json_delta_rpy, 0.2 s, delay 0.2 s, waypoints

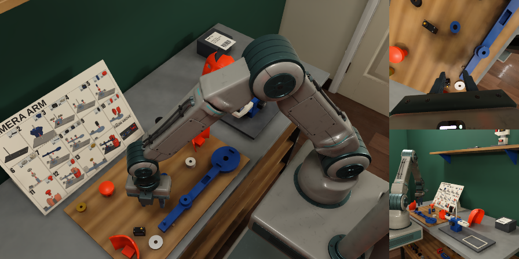R 404 362 94, -1 -1 -100, -83 -55 1, 42. Base. Camera 50 613 946, 39 -49 -78, -78 -63 0

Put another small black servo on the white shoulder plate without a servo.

{"arm": {"position": {"x": -0.9, "y": 69.4, "z": -11.0}, "rotation": {"roll": 0.4, "pitch": -0.1, "yaw": 5.1}}, "base": {"forward": -0.1, "left": 0.0, "turn_left": 0.0}}
